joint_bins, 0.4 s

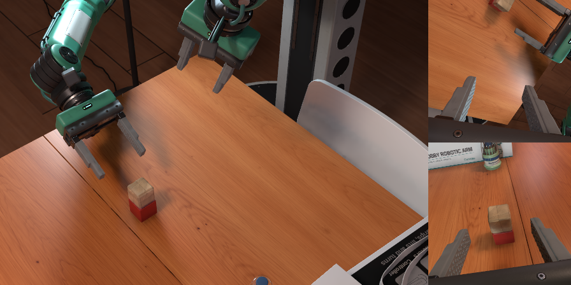R joints 54 1 -54 69 89 -53 129, 650 220 90, 1 91 -40, 100 -1 0, 75. L joints -32 122 39 115 124 -64 60, 519 294 265, 12 -30 -95, 35 -88 33, 58. Torso joints 526. Camera 1025 932 952, -44 -53 -72, -76 64 -1

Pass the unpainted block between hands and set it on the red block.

148 136 122 141 117 106 161 175 128 128 128 128 128 128 128 135 128
